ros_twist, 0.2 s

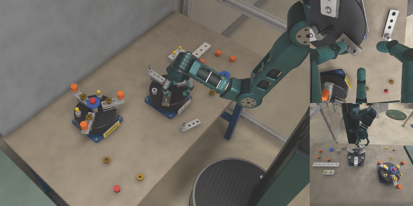R 441 20 179, 2 1 -100, -56 83 0, 62, tips 0 -39 152, 34 20 152, -35 20 152. Camera 120 824 1221, 28 -53 -80, -88 -48 1

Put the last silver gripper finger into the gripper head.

twist: {linear: {x: -0.110, y: 0.048, z: -0.079}, angular: {x: 0.01, y: 0.02, z: -0.54}}
gripper: {position: 0.063}
thumb: {thumb_x: 0.000, thumb_y: 0.000, thumb_z: 0.000}
index: {index_x: 0.000, index_y: 0.000, index_z: 0.000}
middle: {middle_x: 0.000, middle_y: 0.000, middle_z: 0.000}
